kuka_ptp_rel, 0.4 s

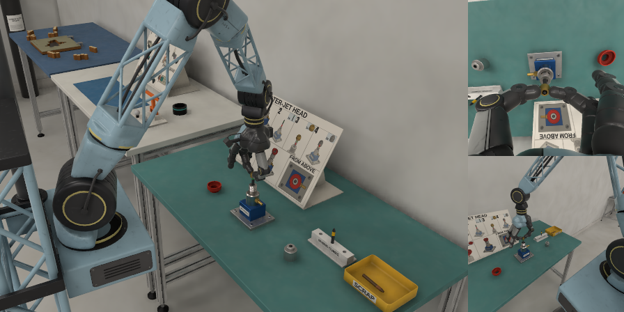R joints 15 28 38 120 -27 40 -49, 584 155 965, 0 0 -100, 0 100 0, 13, tips 0 -21 158, 30 95 176, 0 15 160, -30 97 176. Torso joints 505. Camera -50 -953 1734, 40 78 -48, 89 -46 0

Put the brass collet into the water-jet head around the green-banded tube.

PTP_REL {A1 -0.26, A2 0.20, A3 -0.24, A4 0.22, A5 -0.29, A6 -0.42, A7 0.34}
GRIP(0.1)
